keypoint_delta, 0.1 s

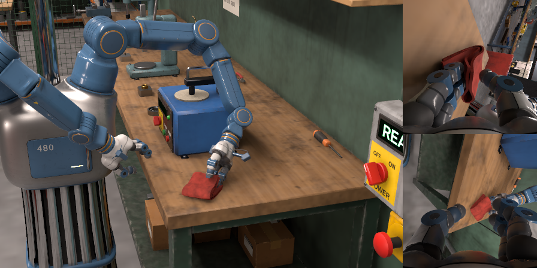R -202 726 1459, 57 71 41, 57 -71 42, 39, tips 0 -18 116, 15 44 118, -15 44 118. L 36 786 1499, -41 58 -70, -23 -81 -53, 21, tips 0 26 119, 15 -18 123, -15 -17 122. Camera 1682, 0 40 92, 100 0 0

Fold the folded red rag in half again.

R500500500t500499501i500500500m500500500 L500500500498494496502506504t500505499i500496501m500496501
